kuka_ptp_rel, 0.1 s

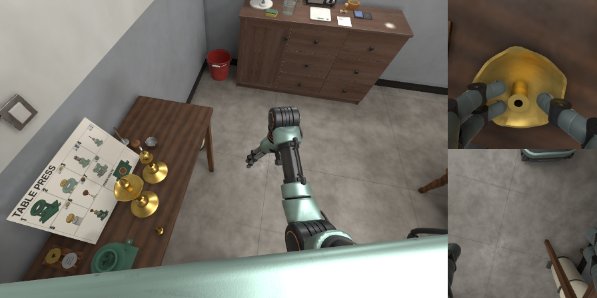R joints 13 -5 94 -5 -107 -90, 482 -207 1018, 0 0 -100, 0 100 0, 126, tips 0 -75 146, 12 74 147, -12 74 147. L joints -36 48 63 67 -35 -30, 122 621 819, 3 7 -100, -100 1 -3, 31, tips 0 24 144, 12 -25 146, -12 -24 146. Torso joints 945. Base. Camera 121 -5 1693, 54 -5 -84, -10 -100 0

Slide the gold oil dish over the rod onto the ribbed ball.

R: PTP_REL {A1 -0.04, A2 -0.01, A3 0.06, A4 -0.02, A5 -0.01, A6 -0.01}
L: PTP_REL {A1 -0.07, A2 -0.05, A3 -0.06, A4 0.10, A5 0.11, A6 -0.14}
L: GRIP(36.4)
